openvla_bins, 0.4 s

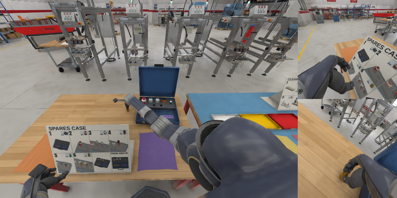R -193 78 893, -14 75 65, -18 -66 73, 10, tips 15 35 124, 23 59 125, 6 61 126, -10 40 59, -21 40 54. L -368 303 404, 3 22 97, 100 3 -3, 39, tips 15 -20 124, 24 -74 126, 6 -74 125, -10 -40 66, -22 -39 59. Base. Head -32 42. Camera 704, 0 -74 -67

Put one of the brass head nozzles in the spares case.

128 125 125 128 128 128 0 128 128 128 128 128 128 128 128 128 128 129 127 128 129 127 128 128 128 128 128 128 103 128 128 128 128 128 128 128 128 128 128 128 128 128 128 128 128 128 128 128 128
